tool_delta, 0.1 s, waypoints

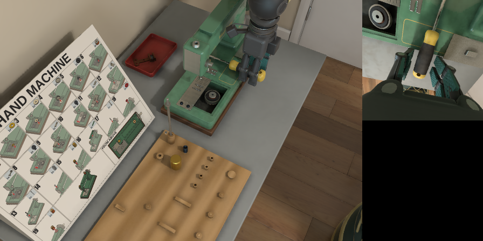R 190 765 698, 1 100 -1, 53 0 85, 51. Base. Camera 840, -1 82 57, 100 1 0

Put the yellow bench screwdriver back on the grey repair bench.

R499500502500500500500 B500500500
